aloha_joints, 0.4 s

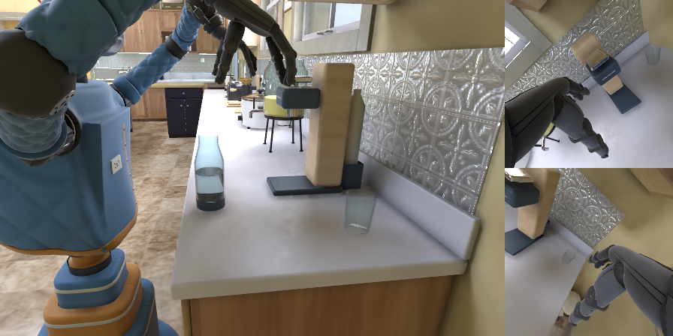R joints 136 58 -84 96 92 -98 38, 494 -337 1284, 0 0 -100, 100 0 0, 96, tips 17 -13 122, 29 106 124, 6 107 125, -18 107 121. L joints 136 27 -85 94 93 -96 67, 492 94 1280, 0 0 -100, -100 0 0, 96, tips 17 13 122, 29 -106 123, 6 -107 125, -18 -107 121. Torso joints 325. Camera 416 -889 1309, 13 93 -34, 99 -14 1
[2.380, 0.477, -1.478, 1.645, 1.622, -1.682, 1.173, 1.00, 0.017, 0.013, 0.122, 0.029, -0.106, 0.123, 0.006, -0.107, 0.125, -0.018, -0.107, 0.121, 2.376, 1.020, -1.466, 1.674, 1.609, -1.710, 0.657, 1.00, 0.017, -0.013, 0.122, 0.029, 0.106, 0.124, 0.006, 0.107, 0.125, -0.018, 0.107, 0.121, 0.325]

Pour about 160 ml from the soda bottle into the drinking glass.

[2.274, 0.463, -1.353, 1.643, 1.541, -1.770, 1.173, 1.00, 0.017, 0.013, 0.122, 0.029, -0.106, 0.123, 0.006, -0.107, 0.125, -0.018, -0.107, 0.121, 2.229, 1.003, -1.283, 1.671, 1.542, -1.784, 0.658, 1.00, 0.017, -0.013, 0.122, 0.029, 0.106, 0.124, 0.006, 0.107, 0.125, -0.018, 0.107, 0.121, 0.338]
